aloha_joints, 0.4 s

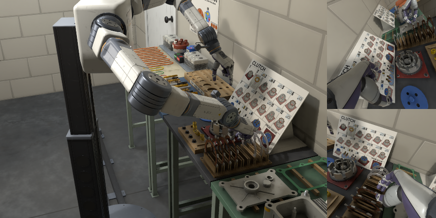R joints 66 62 -98 97 87 -21 17, 532 -232 1005, -12 36 -92, 94 34 1, 10, tips 15 34 125, 24 60 125, 6 59 125, -10 40 66, -22 39 60. L joints 97 51 -125 109 59 -27 37, 531 172 1062, 0 0 -100, -76 64 0, 50, tips 15 -2 125, 15 -92 126, 7 -43 74, -10 -41 66, -22 -39 59. Torso joints 899. Base. Camera 291 -1412 1746, -2 89 -46, 100 1 -2
[1.698, 0.883, -2.187, 1.903, 1.036, -0.471, 0.651, 0.52, 0.015, -0.002, 0.125, 0.015, -0.092, 0.126, 0.007, -0.043, 0.074, -0.010, -0.041, 0.066, -0.022, -0.039, 0.059, 1.160, 1.085, -1.705, 1.695, 1.525, -0.374, 0.296, 0.11, 0.015, 0.034, 0.125, 0.024, 0.060, 0.125, 0.006, 0.059, 0.125, -0.010, 0.040, 0.066, -0.022, 0.039, 0.060, 0.899, 0.000, 0.000, 0.000]

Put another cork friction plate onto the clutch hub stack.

[1.698, 0.883, -2.187, 1.902, 1.037, -0.470, 0.651, 0.53, 0.015, -0.002, 0.125, 0.015, -0.092, 0.126, 0.007, -0.044, 0.073, -0.010, -0.041, 0.066, -0.021, -0.039, 0.059, 1.153, 1.072, -1.709, 1.689, 1.500, -0.374, 0.320, 0.11, 0.015, 0.034, 0.125, 0.024, 0.059, 0.125, 0.006, 0.059, 0.125, -0.010, 0.040, 0.066, -0.022, 0.039, 0.060, 0.899, 0.000, 0.000, 0.000]
